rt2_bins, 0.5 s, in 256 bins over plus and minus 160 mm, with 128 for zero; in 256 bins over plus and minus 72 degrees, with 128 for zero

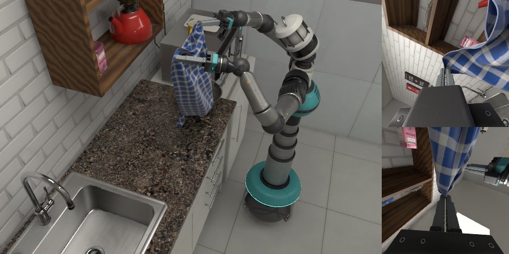R 418 327 1574, 46 85 25, -87 48 -5, 3. L 436 523 1528, 94 32 14, 28 -44 -85, 2. Camera 8 1523 2241, 25 -67 -70, -93 -36 0

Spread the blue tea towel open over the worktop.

0 116 134 76 116 137 119 237 125 118 195 168 132 139 255
